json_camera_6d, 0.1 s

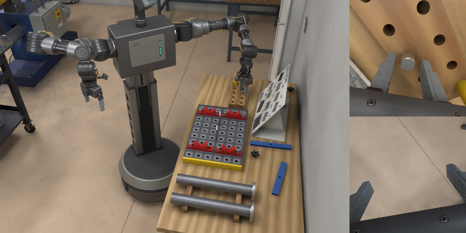R -409 -64 1768, 3 77 64, 76 40 -51, 110. L 447 -171 2263, 4 77 64, -53 -53 67, 37. Base. Camera 2238, -3 -77 -64
{"right": {"position": [-0.409, -0.064, 1.768], "rotation": [0.646, -0.504, 0.573, 0.762, 0.396, -0.512], "gripper": 0.110}, "left": {"position": [0.447, -0.171, 2.263], "rotation": [-0.849, 0.360, -0.386, -0.527, -0.529, 0.666], "gripper": 0.037}, "base": [0.000, 0.000, 0.000]}

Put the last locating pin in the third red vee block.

{"right": {"position": [-0.409, -0.063, 1.768], "rotation": [0.647, -0.504, 0.573, 0.762, 0.397, -0.512], "gripper": 0.110}, "left": {"position": [0.448, -0.163, 2.269], "rotation": [-0.850, 0.359, -0.386, -0.526, -0.526, 0.668], "gripper": 0.037}, "base": [0.000, 0.000, 0.000]}
